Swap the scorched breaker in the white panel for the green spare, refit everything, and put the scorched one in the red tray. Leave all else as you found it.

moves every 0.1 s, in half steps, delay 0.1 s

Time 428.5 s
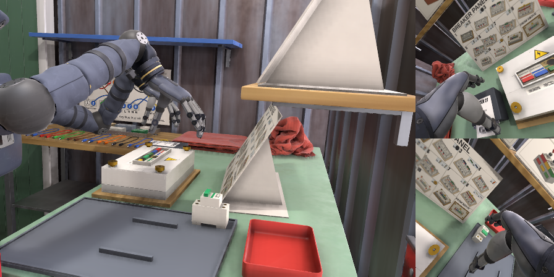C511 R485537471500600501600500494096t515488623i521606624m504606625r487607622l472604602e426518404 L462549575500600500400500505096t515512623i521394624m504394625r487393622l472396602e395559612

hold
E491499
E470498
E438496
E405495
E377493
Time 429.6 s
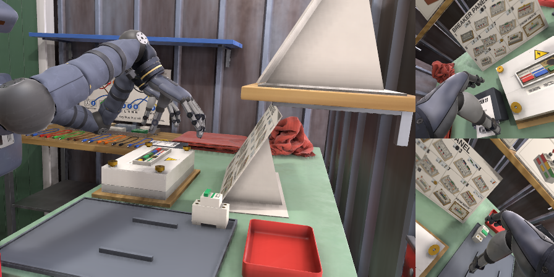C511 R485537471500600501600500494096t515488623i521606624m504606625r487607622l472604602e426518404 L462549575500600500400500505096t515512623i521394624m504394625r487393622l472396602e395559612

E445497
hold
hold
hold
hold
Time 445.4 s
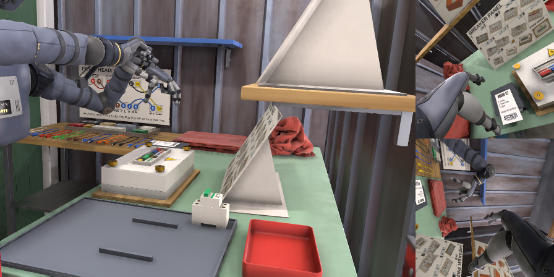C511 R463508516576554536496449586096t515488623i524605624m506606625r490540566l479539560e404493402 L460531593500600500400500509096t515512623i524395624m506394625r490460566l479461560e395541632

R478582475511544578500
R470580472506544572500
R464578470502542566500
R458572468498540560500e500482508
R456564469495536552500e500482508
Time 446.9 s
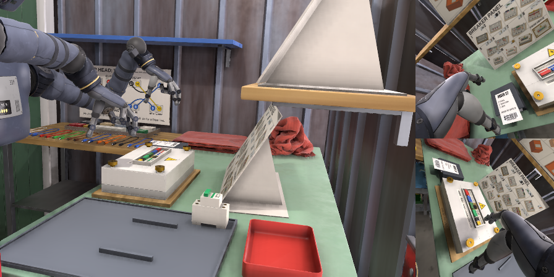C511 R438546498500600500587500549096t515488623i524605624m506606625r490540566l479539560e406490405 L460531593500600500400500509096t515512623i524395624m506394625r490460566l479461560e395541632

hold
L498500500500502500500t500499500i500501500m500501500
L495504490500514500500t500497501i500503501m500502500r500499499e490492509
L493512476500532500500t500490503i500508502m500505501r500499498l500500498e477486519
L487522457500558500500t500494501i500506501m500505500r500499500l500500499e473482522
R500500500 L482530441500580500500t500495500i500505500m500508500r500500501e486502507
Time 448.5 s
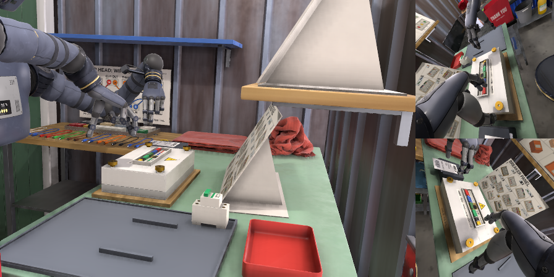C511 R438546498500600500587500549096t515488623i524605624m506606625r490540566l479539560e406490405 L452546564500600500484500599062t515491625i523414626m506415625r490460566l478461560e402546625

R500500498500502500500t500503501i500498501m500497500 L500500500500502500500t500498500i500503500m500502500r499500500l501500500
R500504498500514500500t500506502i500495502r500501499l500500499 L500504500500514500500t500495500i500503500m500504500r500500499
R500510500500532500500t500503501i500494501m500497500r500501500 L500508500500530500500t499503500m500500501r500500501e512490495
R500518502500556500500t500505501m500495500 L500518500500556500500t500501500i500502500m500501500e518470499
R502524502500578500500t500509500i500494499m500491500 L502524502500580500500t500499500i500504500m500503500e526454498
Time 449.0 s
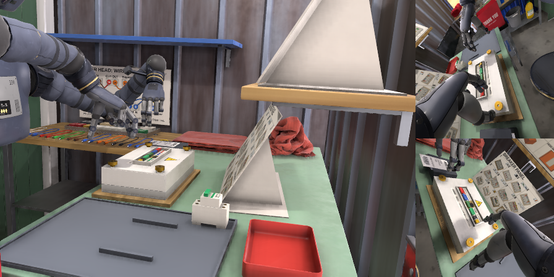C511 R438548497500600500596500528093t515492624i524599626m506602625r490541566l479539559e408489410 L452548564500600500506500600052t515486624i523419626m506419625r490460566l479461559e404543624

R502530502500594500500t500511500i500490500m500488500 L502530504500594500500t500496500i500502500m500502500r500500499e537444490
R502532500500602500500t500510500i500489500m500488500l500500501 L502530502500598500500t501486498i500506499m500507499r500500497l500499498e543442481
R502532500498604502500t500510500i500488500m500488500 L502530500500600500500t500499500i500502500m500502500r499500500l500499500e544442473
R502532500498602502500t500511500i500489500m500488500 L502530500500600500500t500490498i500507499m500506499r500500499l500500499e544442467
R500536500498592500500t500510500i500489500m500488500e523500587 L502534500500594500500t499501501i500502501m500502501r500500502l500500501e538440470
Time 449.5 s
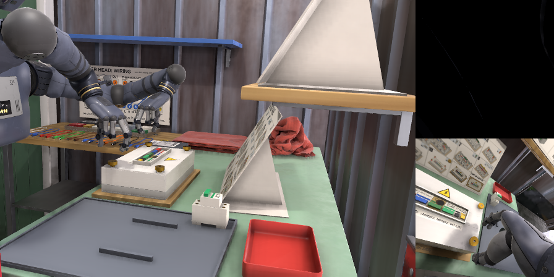C511 R439556497500600501581501442059t515509625i524583626m506584625r490541566l479539560e419488434 L453556565500600500582500557039t515479624i523425625m506425625r490460565l479460559e415528619

R500538500498580500500t500509500i500488500m500488500e514498571 L500538500500582500500t500495500i500503500m500503500r501500500e531440474
R500536500500556500500t500509500i500495500m500495500e513512545 L498538500500556500500t501485497i499508499m500508498r500500498l500500499e521456485
R498538500500532500500t500508500i500495500m500495500e512524525 L500536500500532500500t500498500i500503500m500502500r499500500l500500501e509476489
R500528498500514500500t500508499i499494499m500495499r500500499l500500499 L500528500500514500500t500505501i501500500r500500501e504490496
R500516500t500502500i500496500m500497500r500499500 L500520500t499504502i501501500m500501501r500500502e500494500
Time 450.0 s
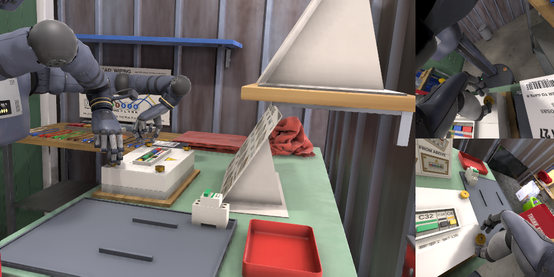C511 R439565497500600500548500412034t515522625i524571625m506572625r490541566l479539560e422491445 L453563565500600500599500515022t516467622i523430625m506430625r490460565l478461559e420518615

R502508502500498500500t500508500i500490500m500490500 L500520500500498500500i500506500m500510500e498498502
R504504502t500504499i500499500m500498500 L502520500500496502500i500510500e498498502
Rt501520495i499491498m500491497r500501498l500501498 Lt499503502i500504500m500505500
R502500500500498500500t499500500i500495500m500495500r499500500l500500501 Lt499503502i500504500m500499500
Rt501512497i499493498m500494498r500500499l501500500
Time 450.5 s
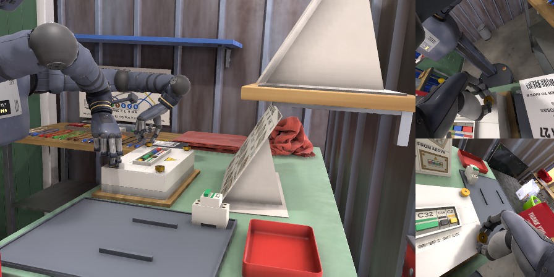C511 R438566498500600500549500413020t515529624i524564625m506564624r490540565l478539558e422492445 L453563565501600500599499516014t516466623i524438625m506437625r490460566l478461560e420516615

Rt502525491i498487496m500490496r500500497l501500498 Lt499502502
Rt505538482i497482492m499485492r500500497 Lt499502502
Ri498483493m499486493r500500497 Lt499501502
Rt504533486i498483494m499487494r500500497l500500498 Lt499499500i499504499m500504499r500500499l501500499
Rt504528489i498485495m500489496l500501498 Li499502499r500500498l501500498
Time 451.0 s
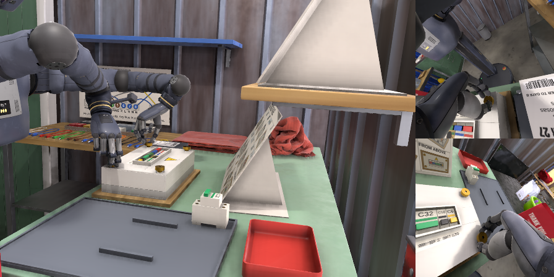C511 R438566498500600500549500413017t515531623i524563625m505561624r490540562l479539556e422492445 L453563565502600500599498516012t516465623i524440625m506436625r490460566l479461560e420516615

Rt502514496i498492498m500494498r500500499l500500499 Lt499500499i500500499m500502499l500500498
Rt500500499i499500500m500500499r500500502l500500501 Lt499504501i500496500m500498500l500500499
Rt500499500i500501500m500501500r500500502 Lt499509501i500492500m500494500r500500501l500500501
Rt500498500i500503500m500503500 Lt499511502i500491501m500493501r500500502
Rt500498500i500504500m500504500 Lt498513502
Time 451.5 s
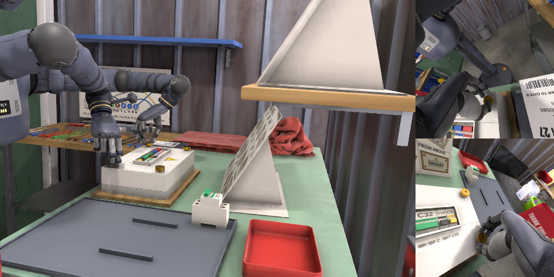C511 R438566497500600500549500413022t514527624i524565625m505563624r490540562l479540556e422492445 L453564565501600500599499516019t516467622i523433625m506432625r490460565l479461559e420516615

Rt500498500i500504500m500504500 L500520500t498514503
Lt498515503
Rm500502500r500500501l500500501 Lt498516503
R504500502t501493500i500507500m500508501r500500502l500500502 L502518500t498524503i500494500m500494500
R504494502m501508501l501499502 L502512502t497527503e500496500
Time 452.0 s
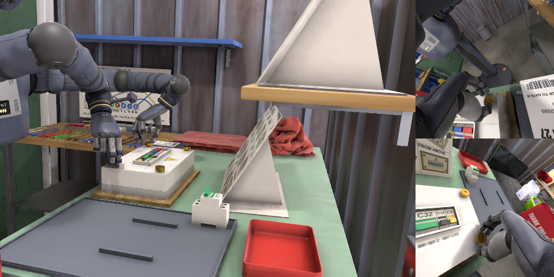C511 R438566497500600500549500413030t514524624i524570625m505569624r490540563l478540557e422492445 L453564565501600500599499516025t516470622i523429626m506429626r490460566l479461559e419516615

R504484502t501492501i500507500m501508501r500500502l500500502 L504502502t497530502i500493500m500494500e502486500
R502474500r500500502e492478498 L504480500t499507500e500470498
R498466498l500500501e486462501 L498464498t501493500i500498500e500464498
R496460498m500501500e484454503 L496458498t502489500e496460496
R498466500 L498466500t501492500e496468500
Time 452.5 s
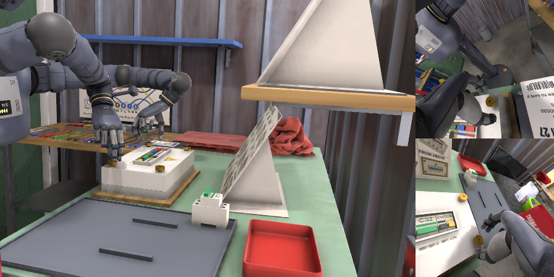C511 R439559497500600500549500413046t515516625i524577625m506577625r490540566l479539559e420484445 L453559565500600500599500517050t514488625i523423626m506423626r490460566l479461559e419509615

R502476502 L500478500e500482498
R502488500 L502488500
hold
hold
hold
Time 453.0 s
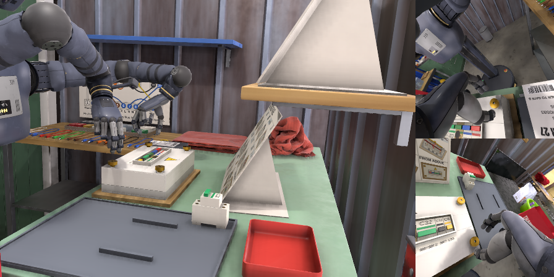C511 R439555497500600500549500413046t515516625i524577625m506577625r490540566l479539559e419482445 L453555565500600500599500517047t515485625i523423626m506423626r490460566l479461559e419506615

R500500500
R500504500t500504499i500498500m500498500 L500504500t500497499i500502499m500502499
R500510500500502500500t500510498i499496499m500496499r500500498l500500499 L500510500t501489498i500505499m500506498r500500498l500500499
R498522500t500502500i500499500m500499500r499500500l500500501 L500522500500502500500t500495500i500505500m500504500r499500500l500501500
R498534502500504500500t501513498i499494499m500494499r500500499l500500499 L500534500500504500500t500494499i500503500m500503500r500500499
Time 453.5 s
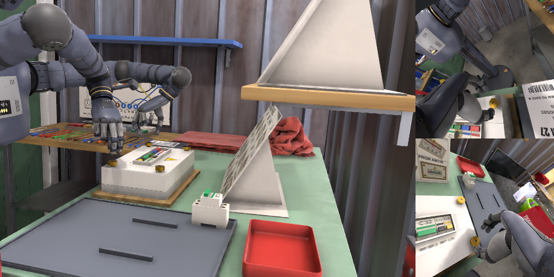C511 R439557497500600500548500412037t515522624i523574625m506574625r490540565l478539559e419483445 L453557565500600500599500516035t516477624i523427625m506428624r490460565l479461559e419507615

R498540502t500500501i500498501m500498501r500500501l500500501 L500540500t501486497i499507499m500507499r500499498l500500498
R500536500t500508499i500496500m500496499l501500500 L500536500t500497500i500501500m500501500r500500501l501500500
R500528498t501517495i500491498m500491497r500501498l501501498 L500528500t500490498i500505499m500505499r500500499l501499499
R498518500t499497500i501500500m500499500r500500501l501500500 L500516500t499509502i501498501m500497501r500500502l500500502
Rt499495501i500494500m500495501r500500501l500500501 L498512498t499506501i500506501m500507501r500500501l500500501
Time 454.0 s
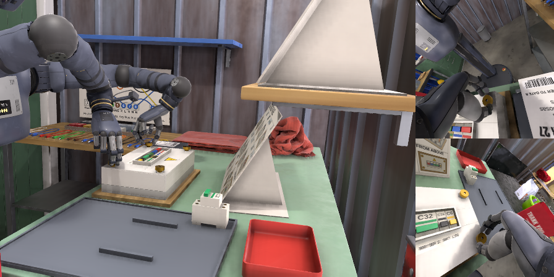C511 R438565498500600500547500412021t516530623i523567624m506566623r490540564l479540558e421488447 L453565565500600500599500515025t515472623i523432624m506432624r490460565l479461558e420511614

R502506496500498500500t500500501i500500501m500501501r500500501 L500506496500498500500t500501501i500499501m500499501
Rt502519495i499492498m499492497r500501498l500500499 Lt501485497i499506499m500506498r500500498l500500499
R500500498500498500500t504535487i498486495m499486494r500500497l500500497 L500500500500498500500t503469490i498512496m500512495r500500497l501500497
Rt500497501i500500501m500498502r500500501l500499500 Lt500502500i500504500m500504500r500500501l501500500
R500498498t500507499i500498500m500500501r500500501l500500501 Lt501496499i500501500m500501500r500500501l500500501
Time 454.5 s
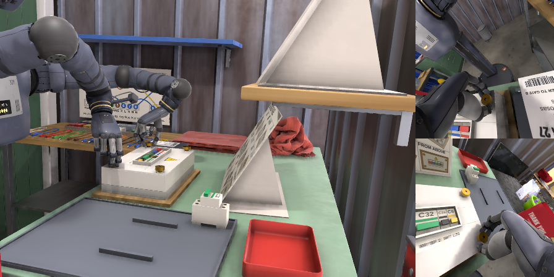C511 R438566498500600500549500413021t515529624i523565625m506564625r490540565l479539558e422488447 L454566565500600500599500516021t515472624i523436625m506436625r490460565l479461558e420511614

Rt502521492i499491497m500493497r500500499l500501499 Lt502481494i500507498m500507497r500500499l500499500
R500500500500492500500t504536484i498484494m500486493r500500497l501500497 L500500502500492500500t504465486i498514495m499513494r500500497l500500497
R500500500500480500500t504536483i498484494m500486493l501501497 L498500502500480500500t505463483i498515494m499514493l501500497e493496510
R500498498500456500500t505536483i497482493m499485493r500500497l501501498 L496500500500456500500t505464483i498516494m499516493r500500497l501499498
R502498500500428500500m499485493r500500497l500500498e486478461 L496500500500428500500i498516494r500500497l501499498
